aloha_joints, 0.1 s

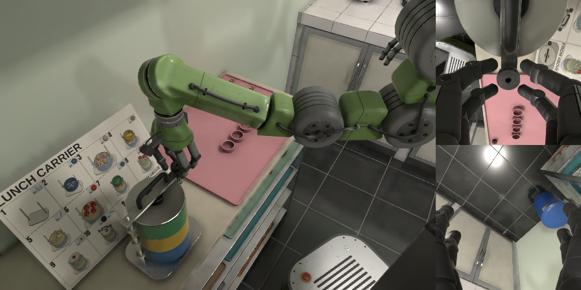R joints 32 -24 76 59 123 144 27, 409 -397 201, 0 0 -100, 42 91 0, 126, tips 18 -74 147, 18 74 147, -18 74 147, -18 -74 147. L joints 55 -4 76 39 121 147 -90, 346 570 249, 0 -1 -100, 92 40 0, 26, tips 18 21 146, 18 -21 146, -18 -21 146, -18 21 146. Torso joints 840. Base. Camera -148 760 859, 59 -37 -72, -53 -85 0
[0.954, -0.062, 1.325, 0.688, 2.113, 2.558, -1.570, 0.20, 0.018, 0.021, 0.146, 0.018, -0.021, 0.146, -0.018, -0.021, 0.146, -0.018, 0.021, 0.146, 0.551, -0.419, 1.328, 1.026, 2.151, 2.512, 0.465, 1.00, 0.018, -0.074, 0.147, 0.018, 0.074, 0.147, -0.018, 0.074, 0.147, -0.018, -0.074, 0.147, 0.840, 0.000, 0.000, 0.000]

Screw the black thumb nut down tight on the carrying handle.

[0.951, -0.063, 1.377, 0.655, 2.081, 2.598, -1.599, 0.21, 0.018, 0.021, 0.146, 0.018, -0.021, 0.146, -0.018, -0.021, 0.146, -0.018, 0.021, 0.146, 0.551, -0.419, 1.328, 1.026, 2.151, 2.512, 0.464, 1.00, 0.018, -0.074, 0.147, 0.018, 0.074, 0.147, -0.018, 0.074, 0.147, -0.018, -0.074, 0.147, 0.840, 0.000, 0.000, 0.000]
